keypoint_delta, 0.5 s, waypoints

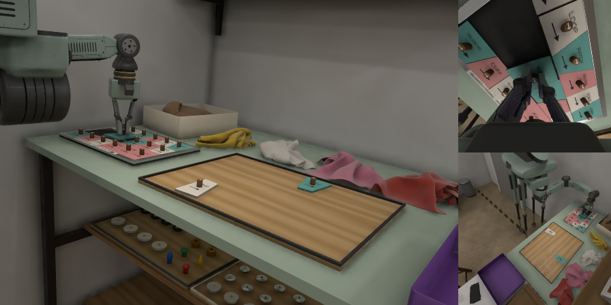R -303 271 1167, 0 100 0, 91 0 42, 11. Base. Camera 319, 3 26 96, 100 -9 0

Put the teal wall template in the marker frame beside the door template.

R500502501504500502496500498 B500500500
